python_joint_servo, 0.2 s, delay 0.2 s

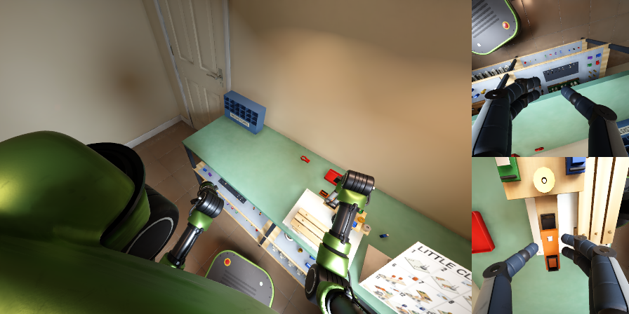R joints -1 13 107 -11 -83 -164, 577 -226 951, -3 2 -100, -96 29 4, 35, tips 0 -28 146, 12 25 147, -12 25 147. L joints -4 -35 140 -40 -71 -115, 332 280 921, 25 6 -97, 55 81 19, 32, tips 0 26 145, 12 -24 146, -12 -24 146. Torso joints 657. Base. Camera 98 35 1655, 54 28 -79, 46 -89 0
right.servo_j([-0.024, 0.222, 1.864, -0.187, -1.450, -2.859])
right.gripper.move(0.035)
right.move_thumb(0.000, -0.028, 0.146)
right.move_index(0.012, 0.025, 0.147)
right.move_middle(-0.012, 0.025, 0.147)
left.servo_j([-0.075, -0.610, 2.447, -0.698, -1.243, -2.013])
left.gripper.move(0.032)
left.move_thumb(0.000, 0.026, 0.145)
left.move_index(0.012, -0.024, 0.146)
left.move_middle(-0.012, -0.024, 0.146)
torso.move(0.657)
base.move(0.000, 0.000, 0.000)

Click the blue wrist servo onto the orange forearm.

right.servo_j([0.054, 0.262, 1.872, -0.337, -1.544, -2.675])
right.gripper.move(0.025)
right.move_thumb(0.000, -0.024, 0.145)
right.move_index(0.012, 0.023, 0.146)
right.move_middle(-0.012, 0.023, 0.147)
left.move_middle(-0.012, -0.023, 0.146)
